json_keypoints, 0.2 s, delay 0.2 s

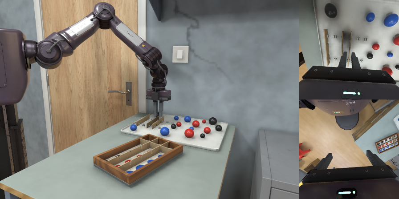R 307 16 470, 0 0 -100, 0 100 0, 110. L 164 682 59, 0 0 -100, 79 61 0, 14. Base. Camera 1013 221 336, -88 43 -21, 44 90 1
{"right": {"points": [307.3, 16.5, 590.0, 307.0, -48.6, 470.0, 307.0, 81.4, 470.0]}, "left": {"points": [164.0, 681.8, 178.6, 178.0, 692.3, 58.7, 151.0, 671.3, 58.6]}, "base": [0.0, 0.0, 0.000]}

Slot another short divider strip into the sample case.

{"right": {"points": [307.2, 16.5, 590.0, 307.0, -48.5, 470.0, 307.0, 81.5, 470.0]}, "left": {"points": [165.8, 681.6, 168.6, 179.7, 692.1, 48.6, 152.8, 671.1, 48.5]}, "base": [0.0, -0.1, 0.000]}
